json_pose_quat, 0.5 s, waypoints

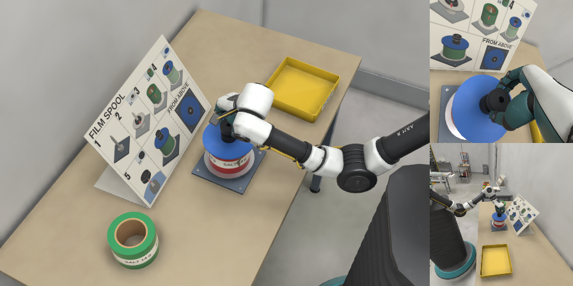R 541 -287 180, 0 0 -100, 61 -79 0, 39, tips 16 20 124, 24 75 125, 5 74 125, -10 40 59, -21 40 53. Base. Camera 424 577 1251, 11 -60 -80, -99 -14 -3
{"arm": {"position": [0.541, -0.287, 0.180], "rotation": [0.000, -0.947, -0.321, 0.002], "gripper": 0.039, "thumb": [0.016, 0.020, 0.124], "index": [0.024, 0.075, 0.125], "middle": [0.005, 0.074, 0.125], "ring": [-0.010, 0.040, 0.059], "little": [-0.021, 0.040, 0.053]}, "base": [0.000, 0.000, 0.000]}

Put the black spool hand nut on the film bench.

{"arm": {"position": [0.542, -0.286, 0.180], "rotation": [0.000, -0.672, -0.740, 0.001], "gripper": 0.024, "thumb": [0.018, 0.055, 0.112], "index": [0.021, 0.054, 0.120], "middle": [0.006, 0.054, 0.119], "ring": [-0.010, 0.041, 0.056], "little": [-0.022, 0.042, 0.051]}}
